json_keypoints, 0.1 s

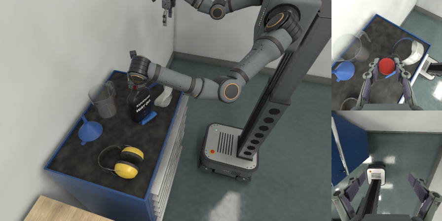R 641 -216 1141, 0 0 -100, 0 -100 0, 106. L 593 421 1177, 33 -47 -82, -82 -58 0, 37. Camera 284 1013 1789, 18 -61 -77, -96 -29 0
{"right": {"points": [640.8, -215.7, 1260.9, 640.6, -152.8, 1140.8, 640.5, -278.8, 1140.9]}, "left": {"points": [553.7, 477.5, 1275.4, 570.1, 404.9, 1177.0, 616.8, 437.9, 1177.1]}}

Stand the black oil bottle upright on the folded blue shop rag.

{"right": {"points": [640.8, -215.6, 1261.0, 640.6, -152.7, 1140.9, 640.5, -278.7, 1141.1]}, "left": {"points": [553.3, 478.0, 1278.3, 584.3, 415.8, 1179.9, 601.4, 427.9, 1179.9]}}
